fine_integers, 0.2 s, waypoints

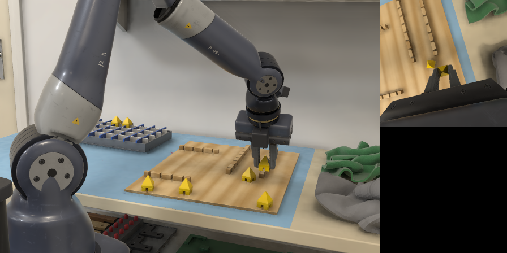R 421 -297 866, 42 0 -91, -1 -100 0, 23. Base. Camera -534 -448 1171, 92 31 -23, 33 -94 2
42087,-29704,86619,30654,-134,6822,2345,0,0,0

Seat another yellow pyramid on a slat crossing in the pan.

43521,-28006,87484,30638,-269,6814,1544,-15,6,-2
